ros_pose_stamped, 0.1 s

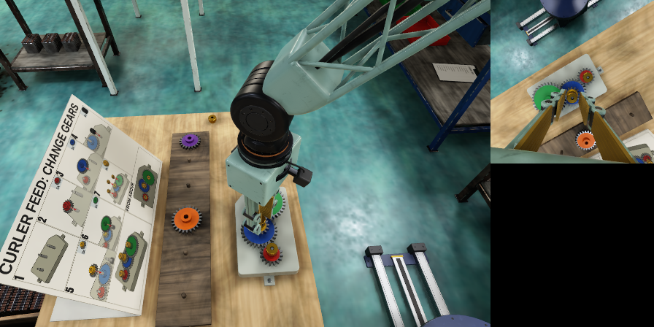R 757 -347 95, 0 0 -100, 62 79 0, 37. Base. Camera 808 -12 719, -3 -62 -78, -100 6 -1
pose: {position: {x: 0.7571, y: -0.3470, z: 0.0949}, orientation: {x: 0.327, y: 0.945, z: -0.002, w: 0.000}}
gripper: {position: 0.0372}
base: {forward: 0.0000, left: 0.0000, turn_left: 0.000}

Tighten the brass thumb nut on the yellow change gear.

idle: true
